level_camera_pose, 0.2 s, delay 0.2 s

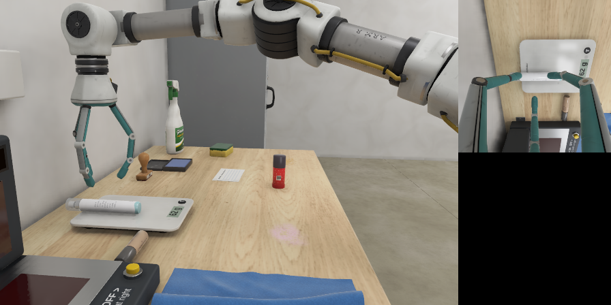R -263 216 721, 0 100 0, 80 0 -60, 65, tips 0 -39 200, 34 19 200, -34 19 200. Base. Camera 314, 0 23 97, 100 -1 0
R434554430500600500580500440065t500500500i500500500m500500500 B500500500

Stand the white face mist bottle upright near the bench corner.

R435560431500600500580500441065t500499500m500499500
